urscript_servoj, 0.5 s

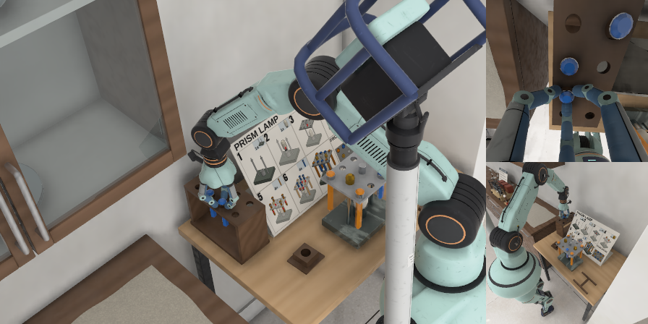R joints -25 44 85 -2 48 134, 519 247 936, -1 0 -100, -31 -95 0, 22, tips 0 -19 147, 16 9 147, -16 9 147. Torso joints 320. Base. Camera -539 819 2231, 61 -38 -70, -59 -80 -9
servoj([-0.4397, 0.7651, 1.4821, -0.0374, 0.8345, 2.3475])
rq_move(216)
set_thumb([0.000, -0.019, 0.147])
set_index([0.016, 0.009, 0.147])
set_middle([-0.016, 0.009, 0.147])
set_torso([0.320])
set_base([0.000, 0.000, 0.0000])

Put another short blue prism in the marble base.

servoj([-0.4397, 0.7481, 1.4838, -0.0368, 0.8496, 2.3467])
rq_move(248)
set_thumb([0.000, -0.007, 0.141])
set_index([0.003, 0.001, 0.139])
set_middle([0.000, 0.000, 0.139])
